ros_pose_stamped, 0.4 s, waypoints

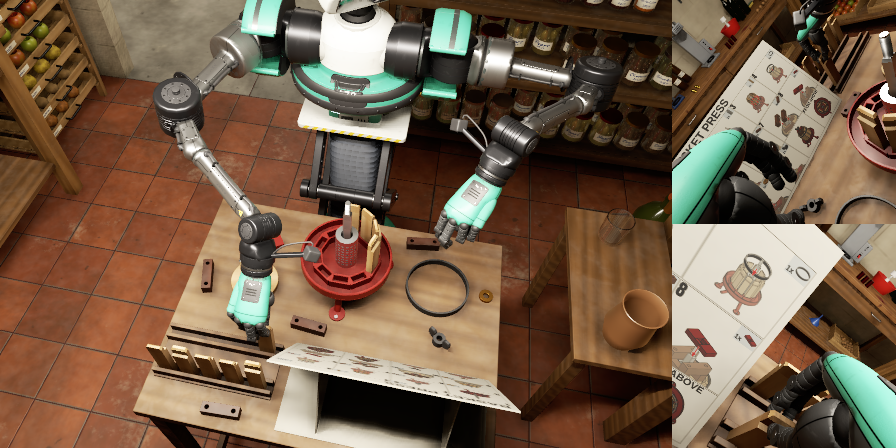R 637 -64 139, 0 0 -100, 100 0 0, 3, tips 15 36 124, 24 54 126, 6 55 125, -10 40 60, -21 40 54. L 424 271 275, 1 0 -100, -85 52 -1, 25, tips 15 -27 125, 24 -67 126, 6 -67 126, -10 -40 66, -22 -39 60. Base. Camera 1075 179 1146, -58 -12 -81, -21 98 0
right_pose: {position: {x: 0.6374, y: -0.0639, z: 0.1390}, orientation: {x: 0.707, y: 0.707, z: 0.001, w: 0.000}}
right_gripper: {position: 0.0031}
right_thumb: {thumb_x: 0.0152, thumb_y: 0.0362, thumb_z: 0.1243}
right_index: {index_x: 0.0237, index_y: 0.0540, index_z: 0.1260}
right_middle: {middle_x: 0.0061, middle_y: 0.0545, middle_z: 0.1255}
right_ring: {ring_x: -0.0096, ring_y: 0.0402, ring_z: 0.0603}
right_little: {little_x: -0.0207, little_y: 0.0400, little_z: 0.0544}
left_pose: {position: {x: 0.4239, y: 0.2710, z: 0.2751}, orientation: {x: -0.489, y: 0.872, z: -0.002, w: 0.002}}
left_gripper: {position: 0.0254}
left_thumb: {thumb_x: 0.0149, thumb_y: -0.0266, thumb_z: 0.1247}
left_index: {index_x: 0.0239, index_y: -0.0667, index_z: 0.1257}
left_middle: {middle_x: 0.0065, middle_y: -0.0673, middle_z: 0.1257}
left_ring: {ring_x: -0.0096, ring_y: -0.0403, ring_z: 0.0660}
left_little: {little_x: -0.0215, little_y: -0.0387, little_z: 0.0599}
base: {forward: 0.0000, left: 0.0000, turn_left: 0.000}

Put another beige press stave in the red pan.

right_pose: {position: {x: 0.6048, y: -0.0566, z: 0.1886}, orientation: {x: 0.680, y: 0.733, z: -0.001, w: 0.000}}
right_gripper: {position: 0.0003}
right_thumb: {thumb_x: 0.0173, thumb_y: 0.0517, thumb_z: 0.1188}
right_index: {index_x: 0.0217, index_y: 0.0453, index_z: 0.1228}
right_middle: {middle_x: 0.0056, middle_y: 0.0471, middle_z: 0.1221}
right_ring: {ring_x: -0.0095, ring_y: 0.0412, ring_z: 0.0573}
right_little: {little_x: -0.0206, little_y: 0.0395, little_z: 0.0530}
left_pose: {position: {x: 0.4237, y: 0.2710, z: 0.2751}, orientation: {x: -0.489, y: 0.872, z: -0.003, w: 0.003}}
left_gripper: {position: 0.0255}
left_thumb: {thumb_x: 0.0149, thumb_y: -0.0267, thumb_z: 0.1247}
left_index: {index_x: 0.0239, index_y: -0.0659, index_z: 0.1257}
left_middle: {middle_x: 0.0065, middle_y: -0.0674, middle_z: 0.1256}
left_ring: {ring_x: -0.0097, ring_y: -0.0405, ring_z: 0.0659}
left_little: {little_x: -0.0213, little_y: -0.0386, little_z: 0.0599}
base: {forward: 0.0002, left: 0.0000, turn_left: 0.000}
